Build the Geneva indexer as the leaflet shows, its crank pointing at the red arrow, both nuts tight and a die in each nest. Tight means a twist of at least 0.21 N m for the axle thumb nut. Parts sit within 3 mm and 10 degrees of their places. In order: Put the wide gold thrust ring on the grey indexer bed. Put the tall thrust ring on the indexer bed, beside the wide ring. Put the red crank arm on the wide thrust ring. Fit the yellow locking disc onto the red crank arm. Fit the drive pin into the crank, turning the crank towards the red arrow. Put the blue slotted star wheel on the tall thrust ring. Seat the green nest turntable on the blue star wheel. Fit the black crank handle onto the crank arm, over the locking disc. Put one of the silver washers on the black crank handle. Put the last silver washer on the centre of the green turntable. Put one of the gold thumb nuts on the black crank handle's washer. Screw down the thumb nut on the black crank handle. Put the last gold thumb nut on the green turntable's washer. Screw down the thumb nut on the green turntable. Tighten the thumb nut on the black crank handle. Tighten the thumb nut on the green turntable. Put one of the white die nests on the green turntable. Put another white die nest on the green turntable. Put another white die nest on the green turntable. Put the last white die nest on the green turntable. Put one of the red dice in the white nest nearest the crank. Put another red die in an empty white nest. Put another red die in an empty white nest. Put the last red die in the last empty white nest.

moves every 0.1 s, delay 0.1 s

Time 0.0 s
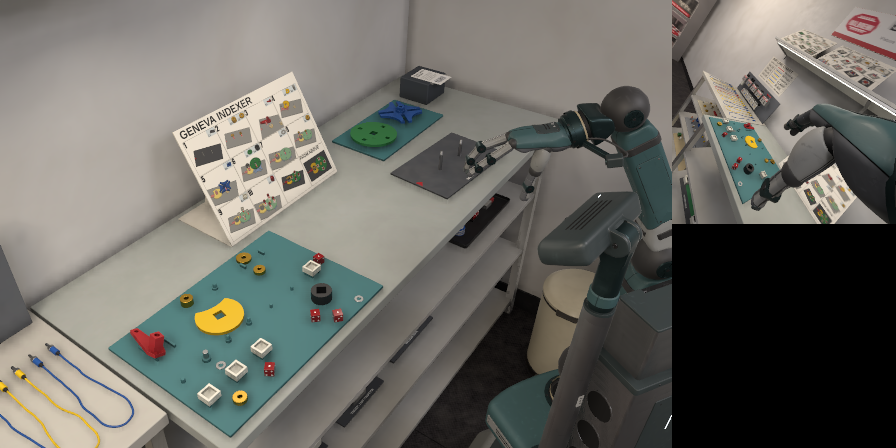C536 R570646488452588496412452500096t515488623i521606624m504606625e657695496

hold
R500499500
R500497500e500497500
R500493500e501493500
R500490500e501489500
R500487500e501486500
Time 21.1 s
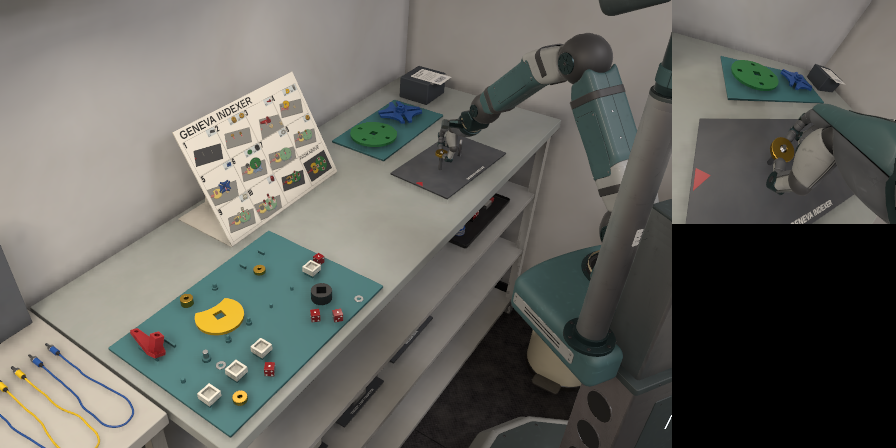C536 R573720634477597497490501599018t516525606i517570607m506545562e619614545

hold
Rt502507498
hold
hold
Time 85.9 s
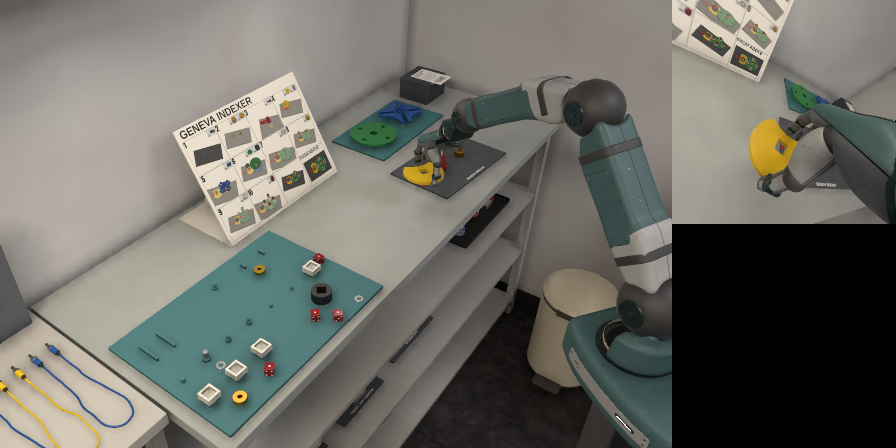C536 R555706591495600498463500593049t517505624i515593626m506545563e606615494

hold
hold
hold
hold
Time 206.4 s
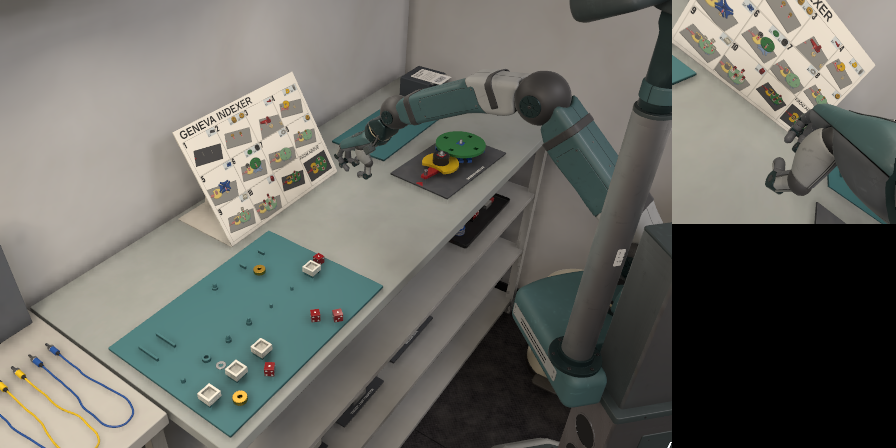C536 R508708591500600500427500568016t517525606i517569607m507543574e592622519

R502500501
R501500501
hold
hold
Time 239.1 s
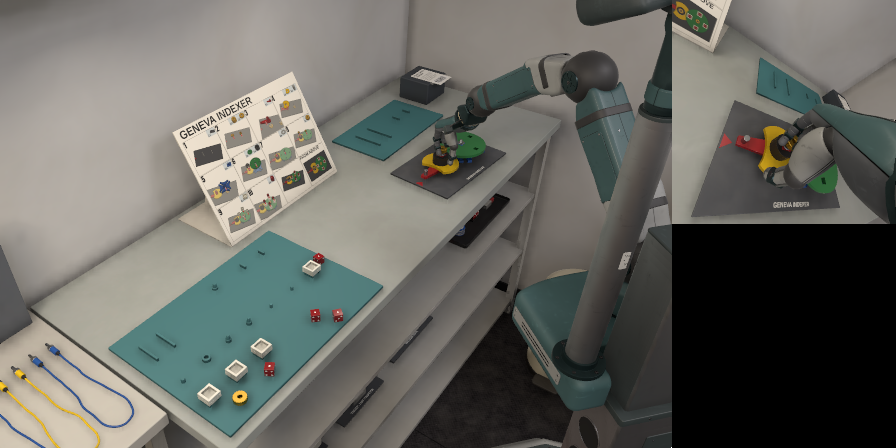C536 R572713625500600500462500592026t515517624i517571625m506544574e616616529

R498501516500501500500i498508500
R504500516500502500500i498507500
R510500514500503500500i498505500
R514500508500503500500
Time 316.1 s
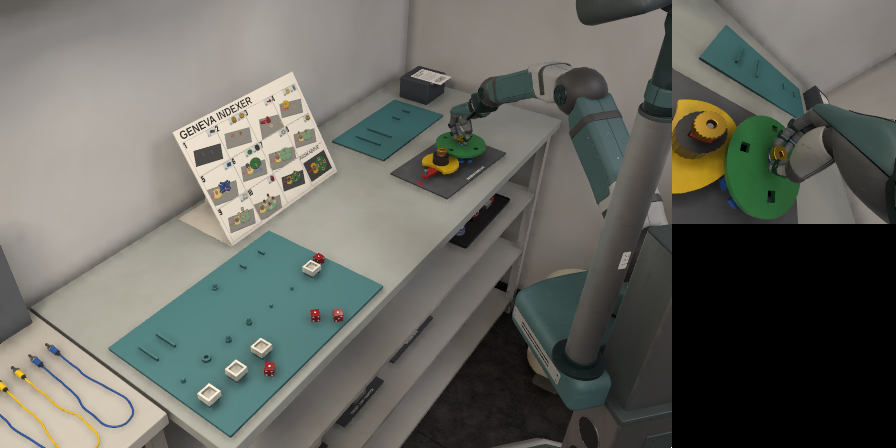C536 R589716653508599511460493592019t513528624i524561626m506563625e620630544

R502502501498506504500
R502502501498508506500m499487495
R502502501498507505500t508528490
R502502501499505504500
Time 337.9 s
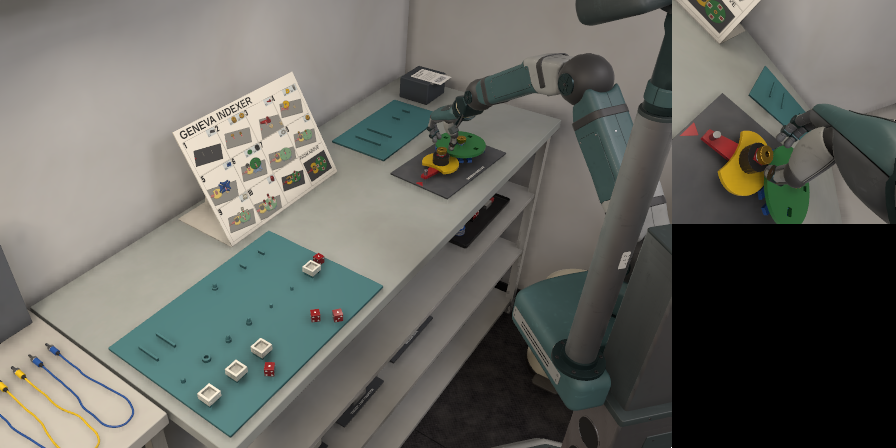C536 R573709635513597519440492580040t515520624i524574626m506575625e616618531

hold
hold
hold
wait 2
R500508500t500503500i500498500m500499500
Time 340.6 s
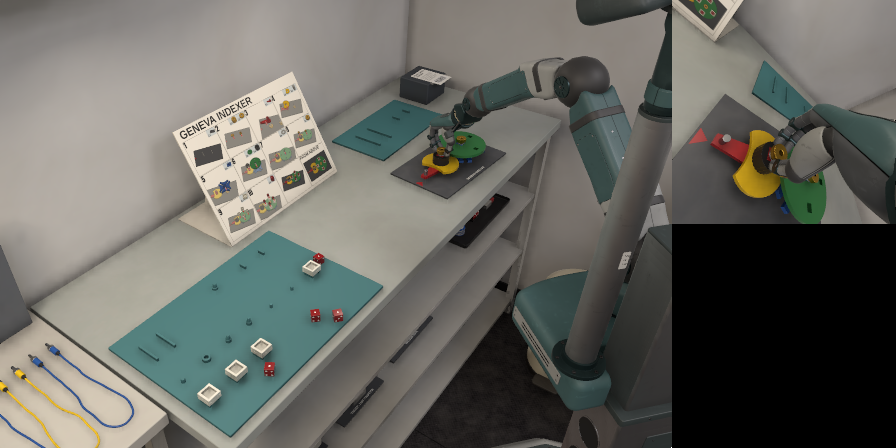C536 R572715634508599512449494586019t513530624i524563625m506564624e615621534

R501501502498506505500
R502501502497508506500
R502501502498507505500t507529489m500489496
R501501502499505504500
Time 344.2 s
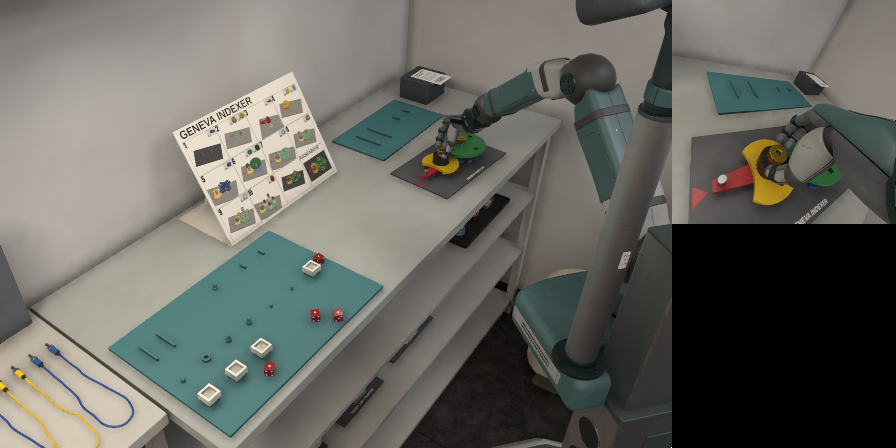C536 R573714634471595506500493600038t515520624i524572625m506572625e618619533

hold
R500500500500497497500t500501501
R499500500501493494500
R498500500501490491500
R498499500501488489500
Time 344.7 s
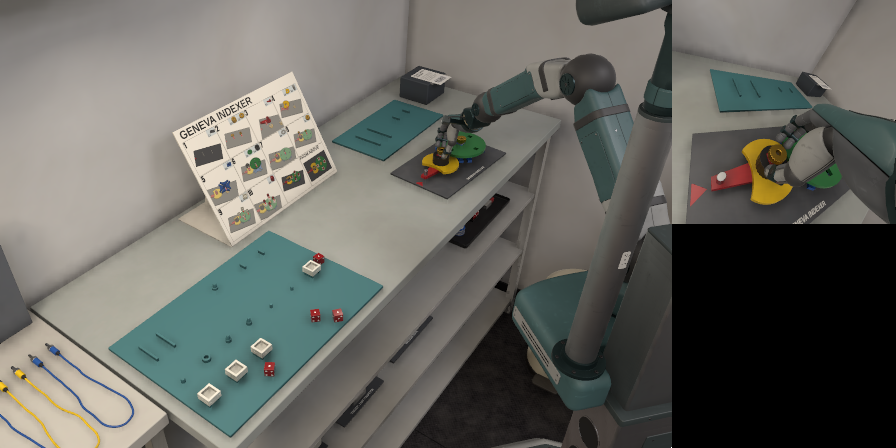C536 R573714634474596506495493600037t515521624i524572625m506572625e617619533

R498499500502486488500
R498499500503486488500
R497499500503486489500
R497500500503486489500
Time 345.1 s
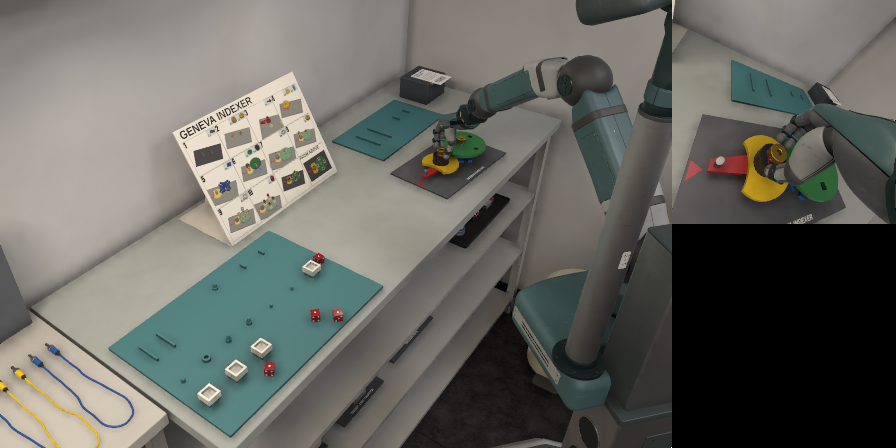C536 R573714634490599505474493596036t515521625i524572625m506572625e616620534

R498500499504486489500
R498500499505486490500
R498500498506486490500
R498500499506486490500
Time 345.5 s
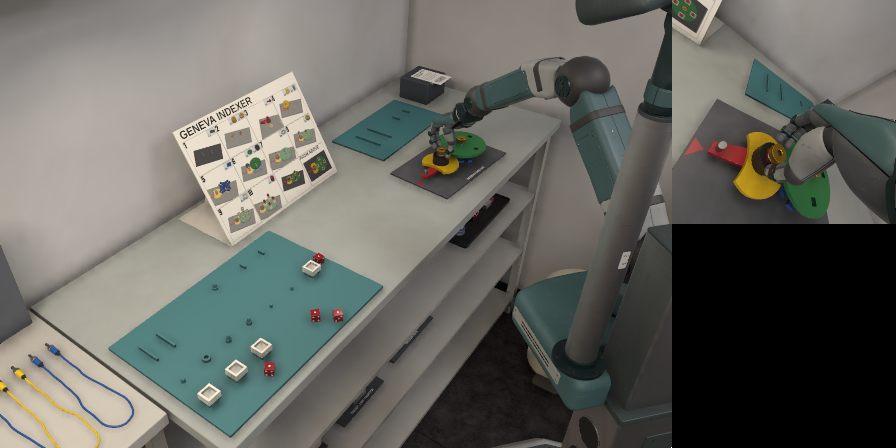C536 R572714634504599510454493588036t515521625i524572625m506572625e615621534

R499500499505489492500
R499500499504492495500
R499500499503495497500
R500500499501497498500t500507500i500495501m500495501
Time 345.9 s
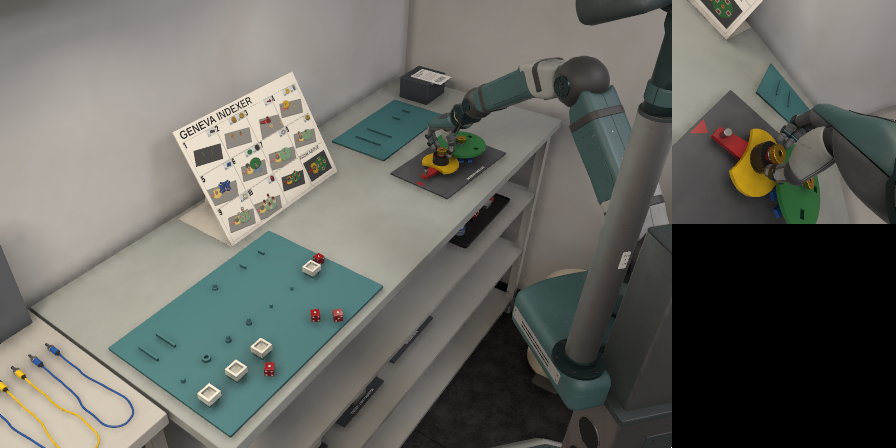C536 R572714634514597519439493579036t515521625i524572625m506572625e615620533

Rt500513500i500489501m500489501
Rt500513500i500488500m500488500
R500500501498504503500t500503499i500498499m500499499
R500500501496507505500t501512495i499496497m500498497
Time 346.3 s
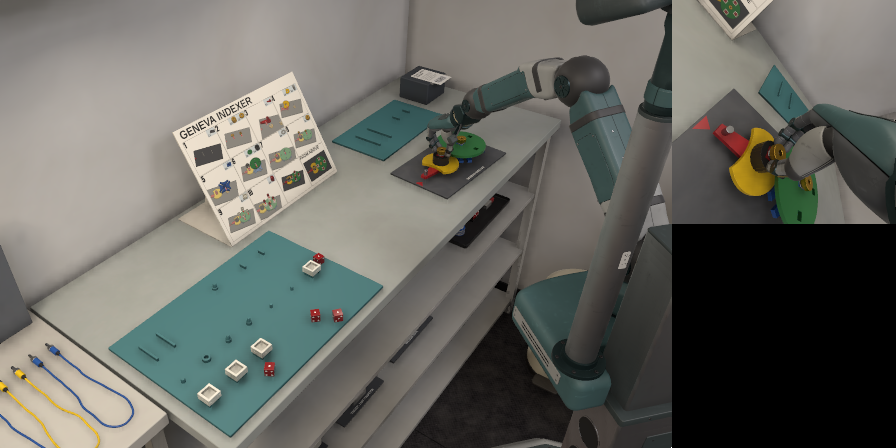C536 R572714634515597520437493577022t515528626i524565626m506564626e615620533

R501501501497507505500t503524490i498491496m500493495
R500500501498505504500t504530488i498487496m500489495
R500499502498506504500t505529489i498487496
R500499502497508505500t506529489i498486496m499488496
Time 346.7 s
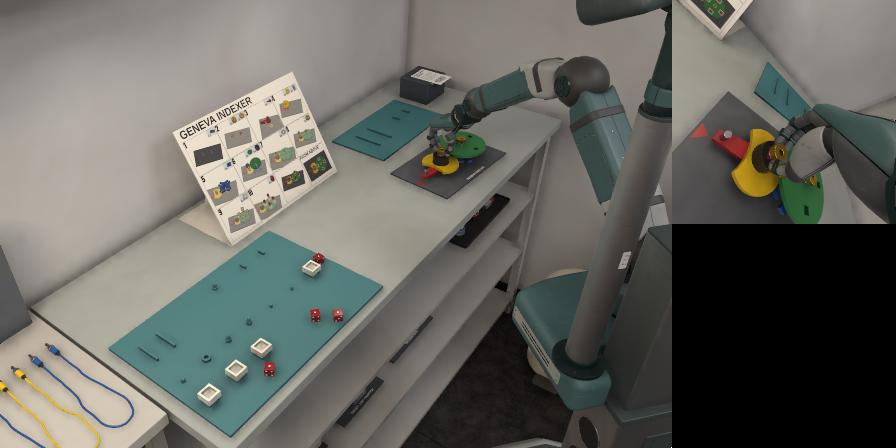C536 R572715634510598515445493583020t513530624i524565625m506564624e615621533

R501500502497507505500
R501500502498505504500
R501500501498506504500t508530488
R501501502497508506500
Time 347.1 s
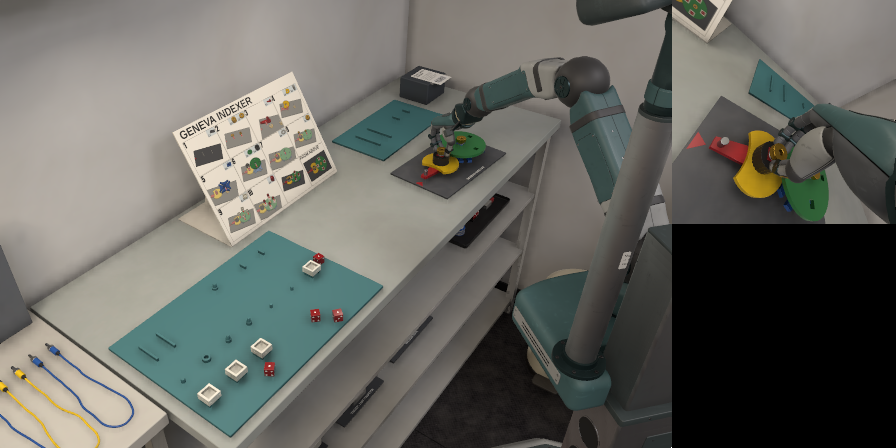C536 R573715634505599510453493588019t512530624i524564625m506563624e615621534

R501501502498507505500
R500500501499505504500
R500501502498506505500
R501501502498508506500
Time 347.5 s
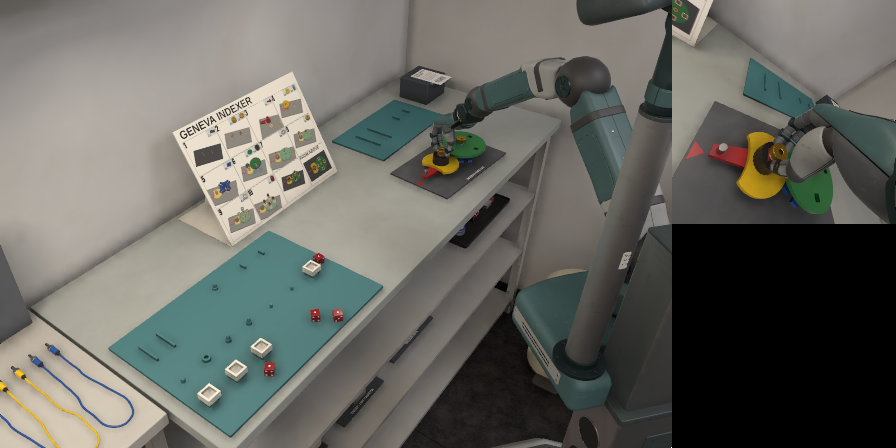C536 R573715634499600507461493592018t511530624i524564625m506563624e616621534

R501500502498507505500t511529488i497487495
R501501502499505504500
R501501502499506505500
R501500501499508507500t513529488
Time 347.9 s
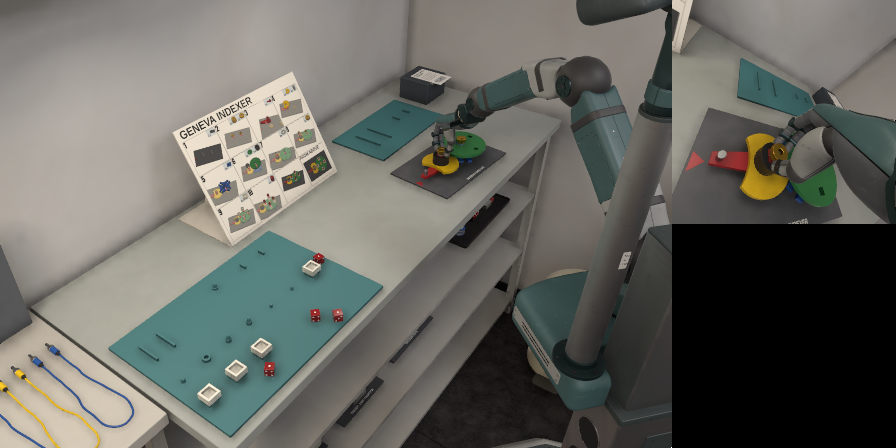C536 R573715634493600505470494595018t510531623i524563625m506563624e616621534

R501501502499507506500
R501501502499506504500
R501501502499507505500t515529488i497486495
R501501502499508507500
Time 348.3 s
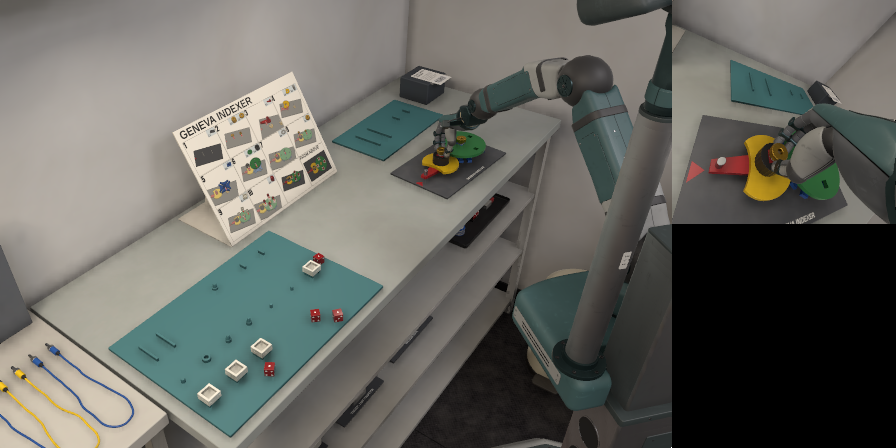C536 R573715634486599504479493598017t510531623i524564625m506563624e616620534

R501501502499507506500
R501501502499506505500
R501501501500507506500t516529488
R501501501500508508500
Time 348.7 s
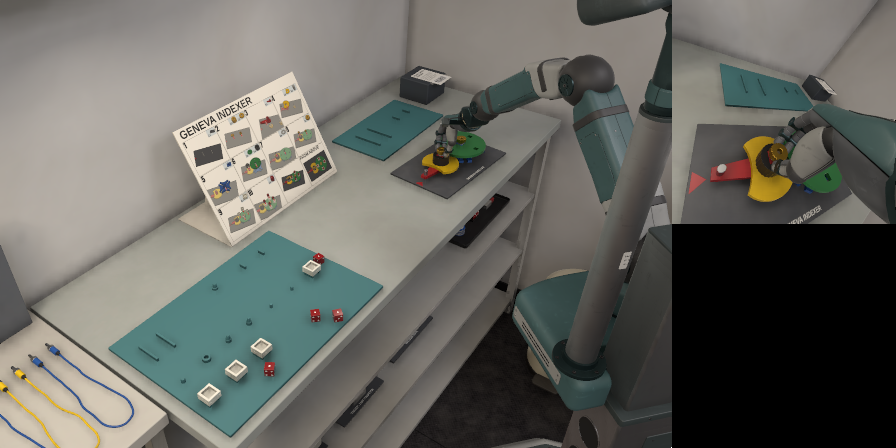C536 R573715634479598504489494599018t510531623i524564625m506563624e617620534

R501501501500507507500
R501501502500505504500t518529487i497484494
R500501502
hold
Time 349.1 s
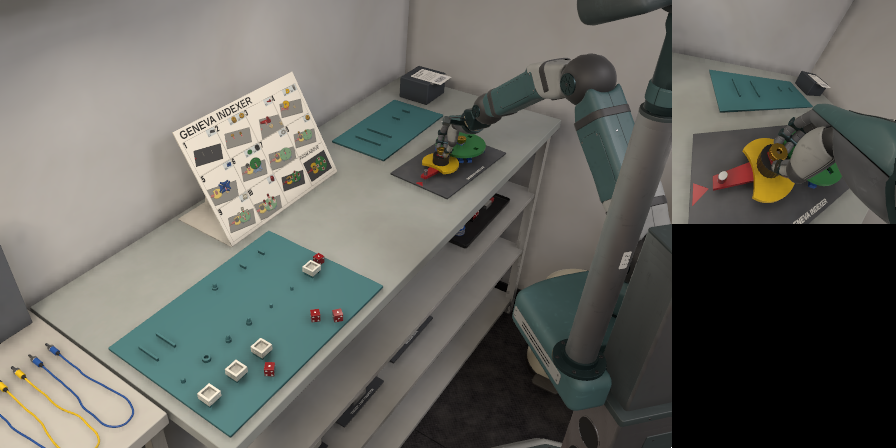C536 R573715634472596506498493600018t510531623i524564625m506563624e617619533

R499501502500501501500
Rt519529488
hold
R499500502
R501499502t510523492i498488496m500492497
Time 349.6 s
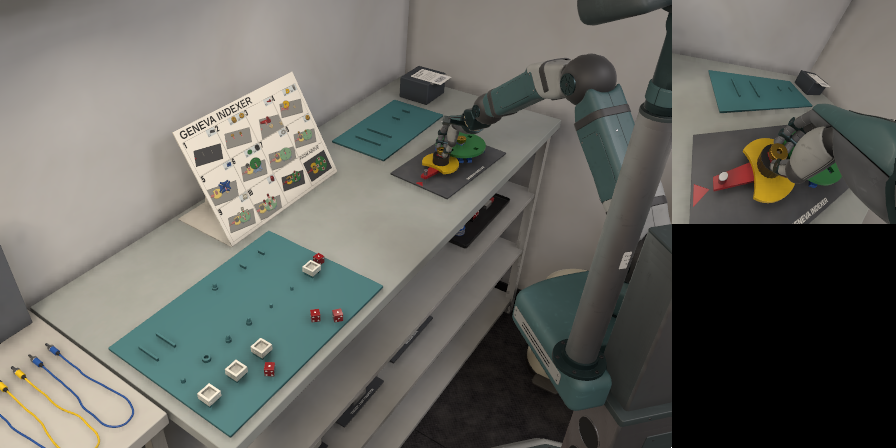C536 R573715634471596506498493600019t516530624i524564625m506563624e617619533

R502499501t494507498i500497499m500497499
Rt488492502i501504501m500502501
Rt488490502i501506501m500504501
Rt489490501i500507501m500506501
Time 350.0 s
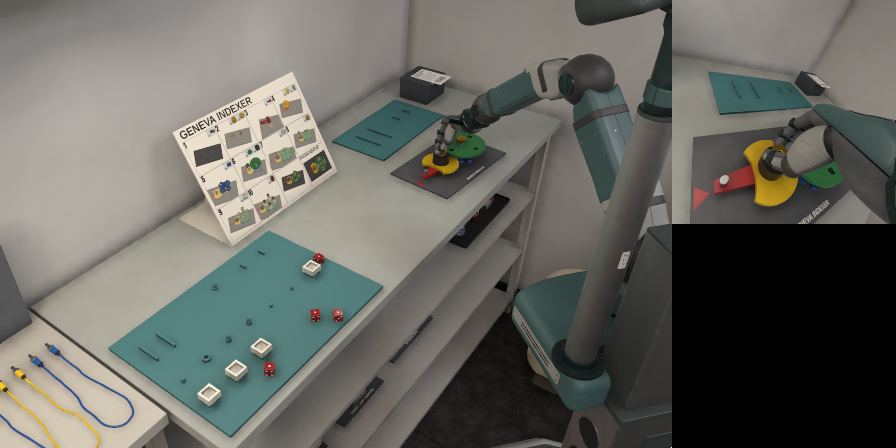C536 R572715634471595506499493600015t528533623i524563625m505563624e617619533

Rt489490500i500508500m501510500
R500500500t491492499m501506500
Rt497496500
Rt501500500
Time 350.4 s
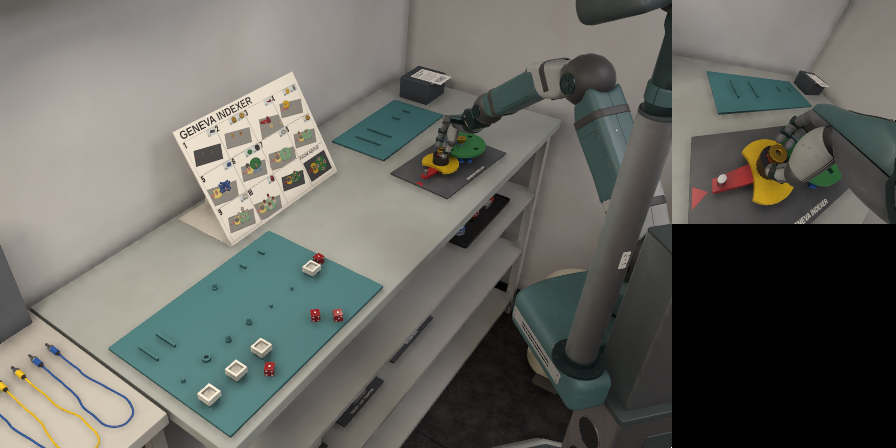C536 R573715634471595506499493600037t513520624i524572625m506572625e618619533

hold
hold
R500500500500497497500
R499500500501494494500
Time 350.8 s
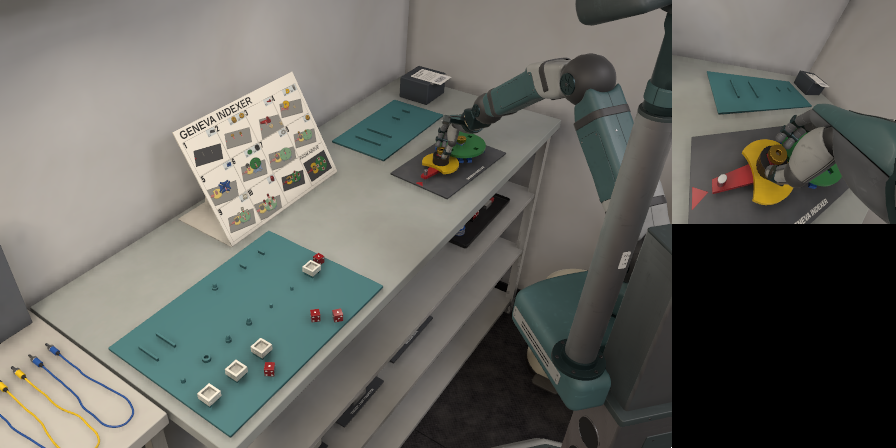C536 R573715634471596506499493600037t514520624i524573625m506572625e617619533

R498500500501490491500
R498499500501488489500
R498499500502487489500
R498499500503486489500
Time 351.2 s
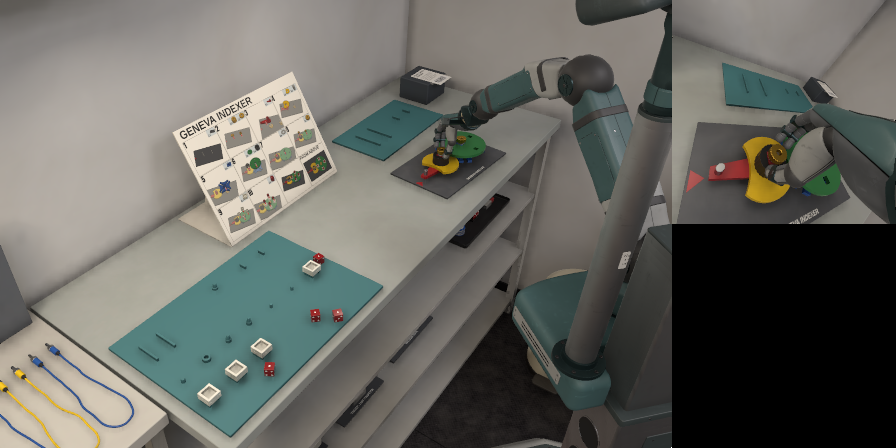C536 R573714634484599504483493598037t514520624i524573625m506572625e617620534

R497499500503485489500
R497500500503486489500
R498500499504486489500
R498499499505486490500
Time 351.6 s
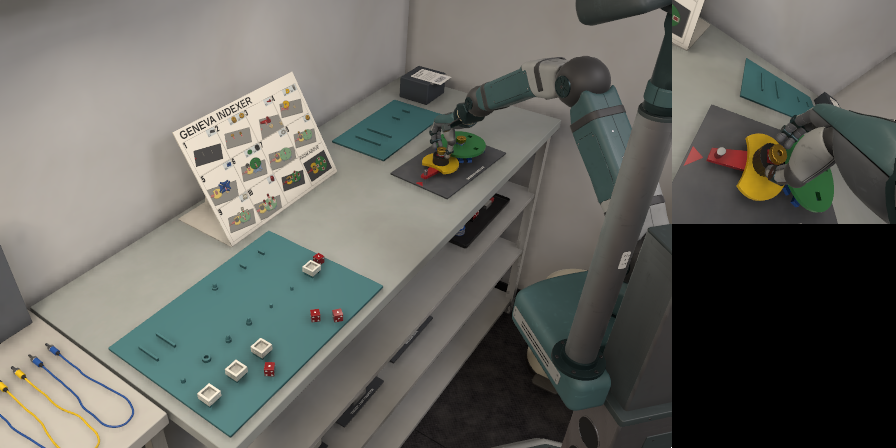C536 R572715634499600507462493592037t514520624i524573625m506572625e616621534

R498500499506486490500
R498500499506486490500
R499500499505489492500
R499500498504492494500
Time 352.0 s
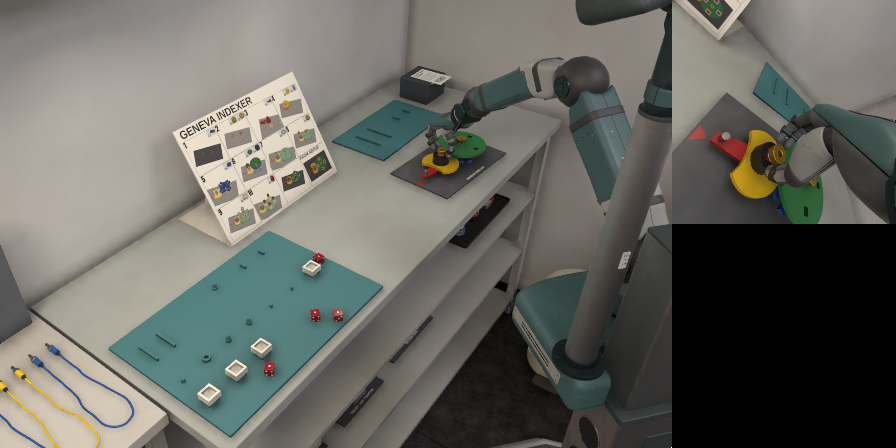C536 R572714634511598516443493582037t514520624i524573625m506572625e615621533

R500500499503495497500
R500500500501497498500
R500500500
hold
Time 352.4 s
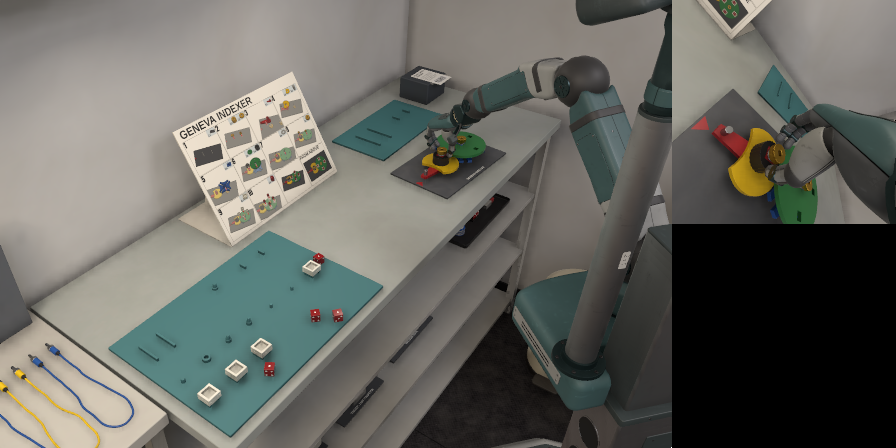C536 R572714634515597520437494577037t514520624i524573625m506572625e615620533

hold
Rt501511500i500489500m500489500
hold
Rt501511500i500488500m500489500
Rt500498500i500497500m500496500
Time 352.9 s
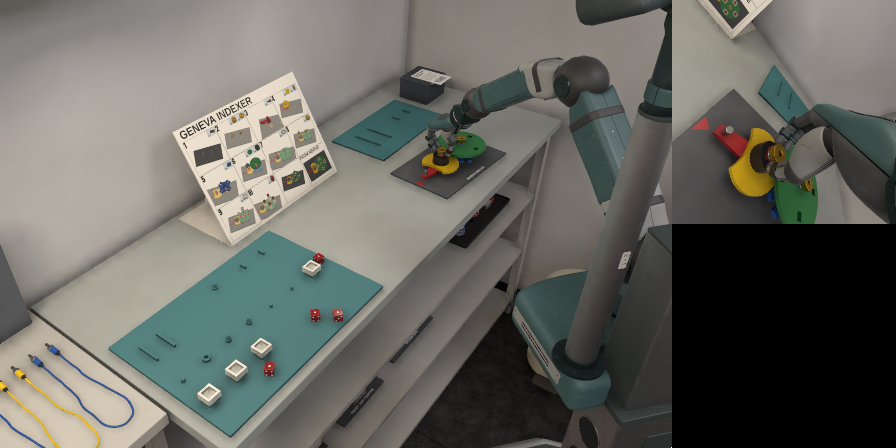C536 R572714634515597520437494577023t515527624i524565625m506564625e615620533

Rt501510497i499495498m500496498
Rt502522492i498490496m499492495
Rt503532488i497486495m499487494
Rt503530489i497486495
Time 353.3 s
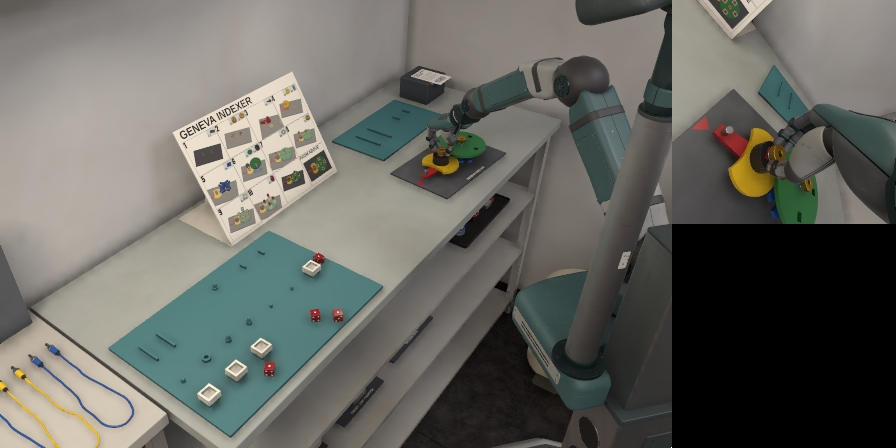C536 R572714634515597520437494577020t515528624i524563625m506562625e615620533

R500500500499502502500i497485495m500487494
R500500501497506504500
R501500501497507505500
R501500501498505504500
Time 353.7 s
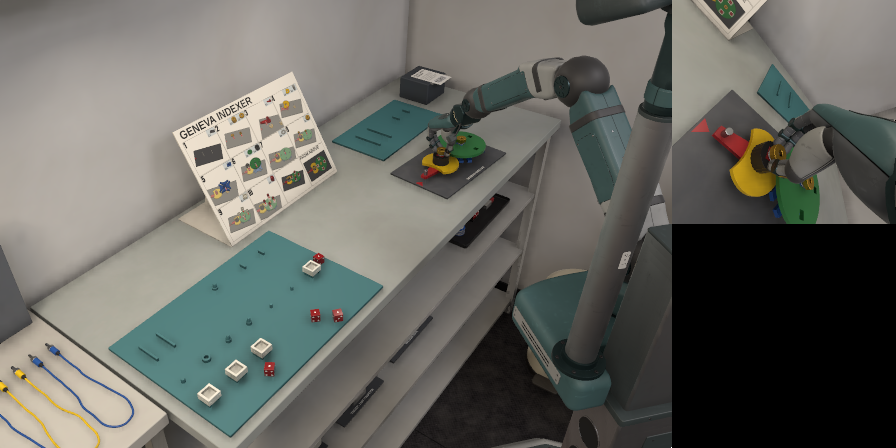C536 R572714634513598518440494580019t514529624i524563625m506562625e615620533

R501500501498505504500
R501501501497507505500
R501501501496507505500
R501501501497506504500t507530488m499486494
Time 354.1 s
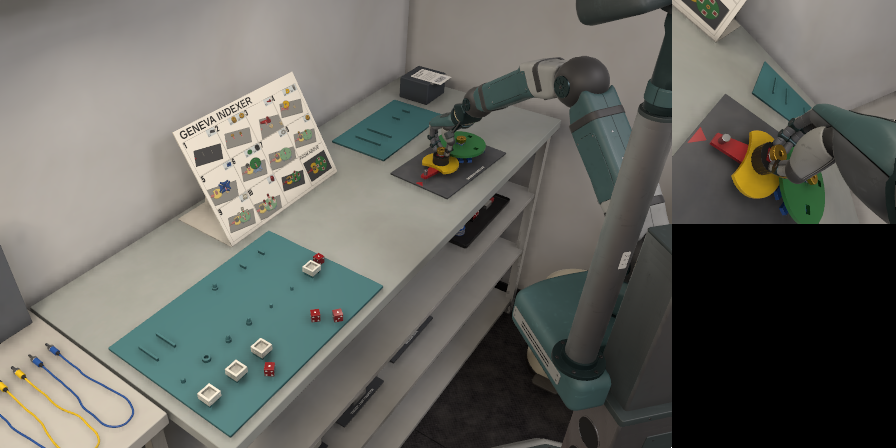C536 R572715634508599513448493585019t512529624i524562625m506562625e615621534

R502501501498505504500
R502501501498507505500
R502502502497508506500
R502502501498506504500t510529489
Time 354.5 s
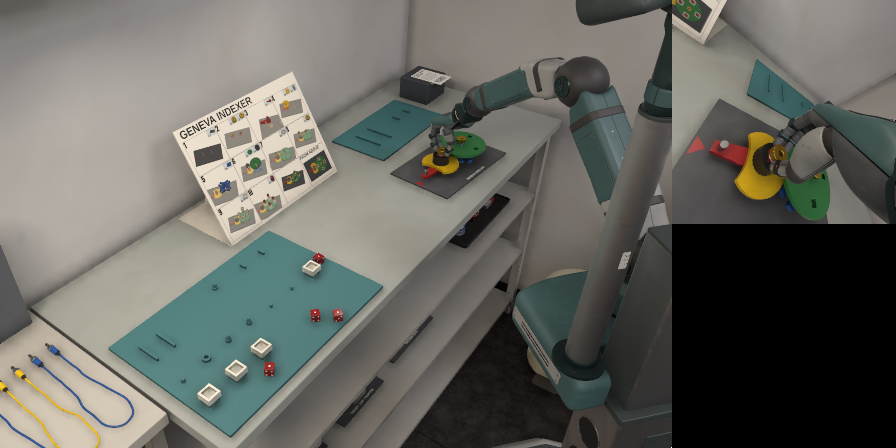C536 R572715634503600509456493590018t511529624i524562625m506563625e615621534

R502502501498505504500
R502502501498507505500
R503502501498508506500
R503502501498506505500t512530489
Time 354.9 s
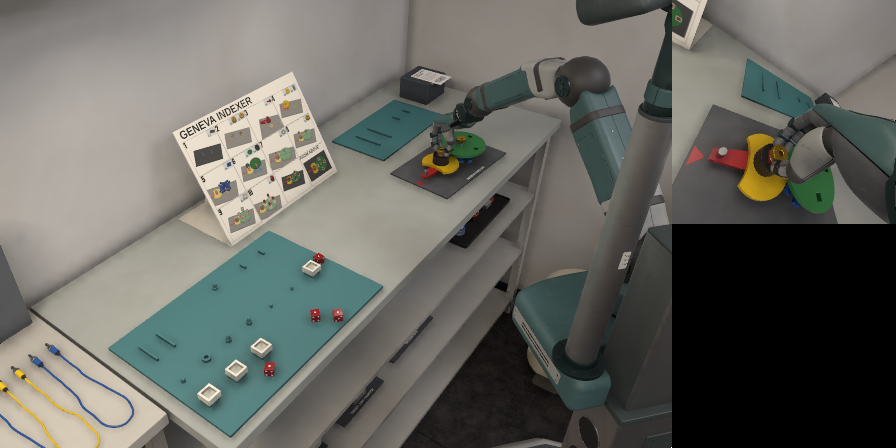C536 R572715634497600506465493593018t510529624i524561625m506563625e616621534

R503502501498506504500
R503502501498508506500t514530488
R502502501499508506500
R501501501499506505500i496484494
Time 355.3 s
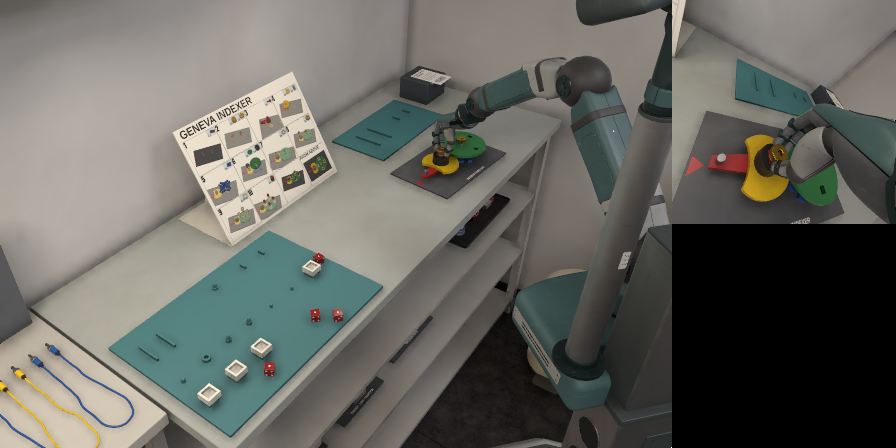C536 R573715634490599504474493596018t510530623i525562625m506562625e616621534

R501501501499506504500
R500502500499507506500
R500502500499508507500t515529488
R500502500499506505500
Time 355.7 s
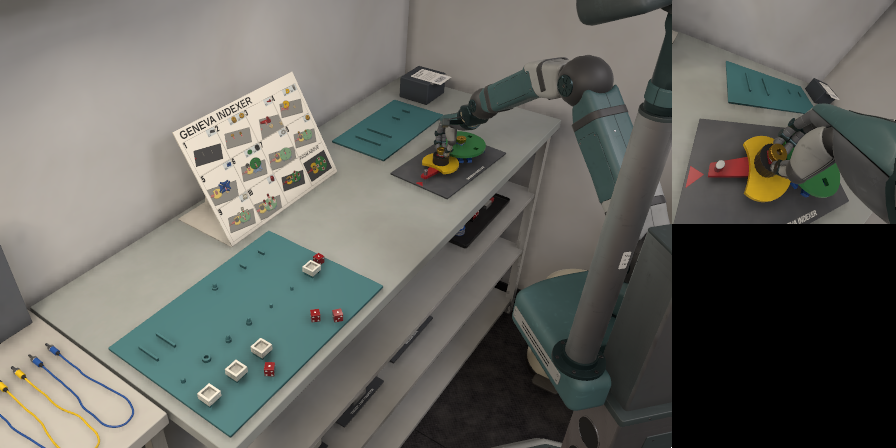C536 R573715634483598504484493598017t510530623i524563626m506561624e617620534

R500502500500505505500
R500502500500507507500
R501502500499508507500
R500502500499506505500t518529488i497483493
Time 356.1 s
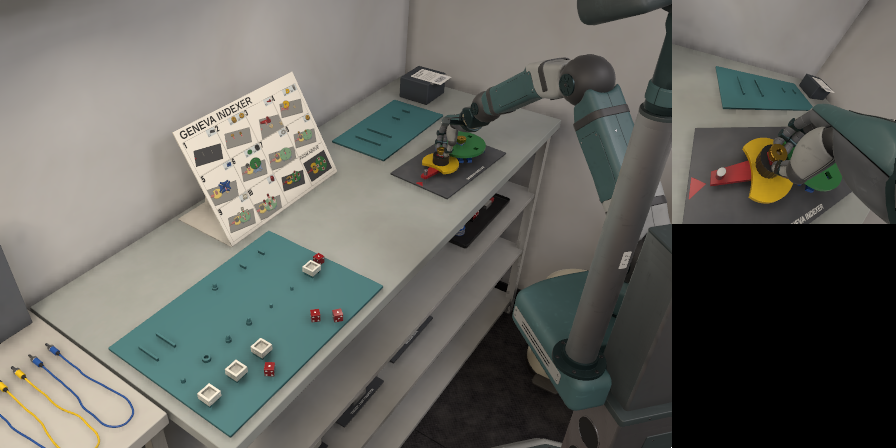C536 R573715634475597505493493600017t509530623i524563626m506562625e617620533

R500502500500504503500
hold
R499502501500501501500t519528488i497482493
hold
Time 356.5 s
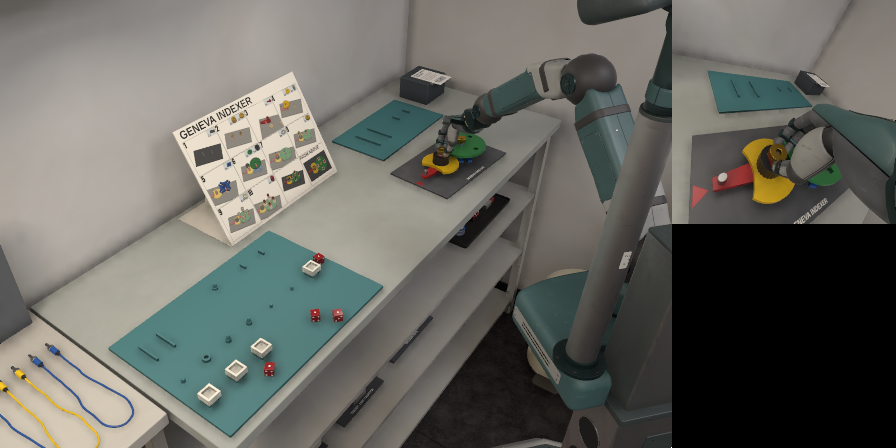C536 R573715634471596506499493600017t509531623i524563626m506562625e617619533

Rt520529488
R499501501
R500500501
R500499501t511515496i498490497m500493497
Rt499500500i500499500m500499500
Rt500498500i500502500m500502500
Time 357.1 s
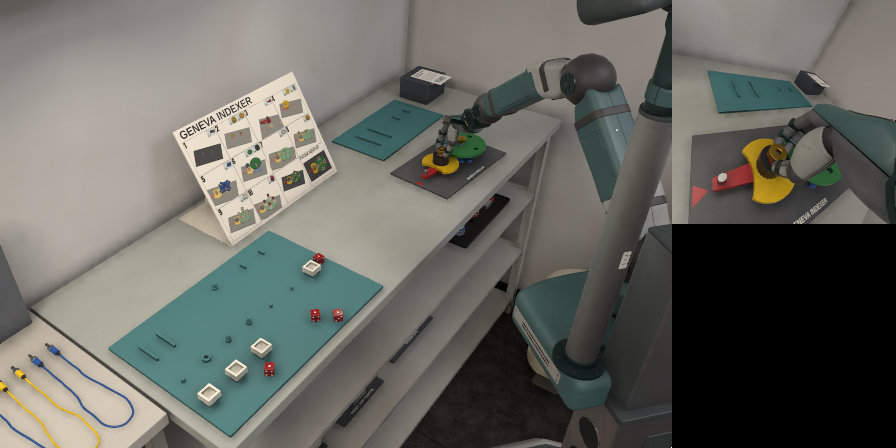C536 R573715634471596506499494600018t509530623i524564626m506562625e617619533

Rt501496500i500504500m500504500
Rt504492501i500510500m500509500
Rt507491501m500510500
Rt506494501i500505499m500506500
